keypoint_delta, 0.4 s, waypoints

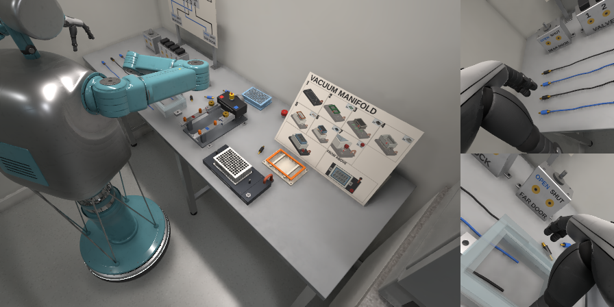R -310 764 1016, 0 100 0, 77 0 64, 96, tips 15 -28 114, 21 121 114, 4 122 115. L -693 623 1208, 0 100 0, -31 0 -95, 96, tips 15 12 123, 21 -106 124, 4 -106 125. Base. Camera 1636, -1 77 64, 100 1 0

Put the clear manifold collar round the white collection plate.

R500522500500501500500501500t500499500i500500500m500499500 L500500500
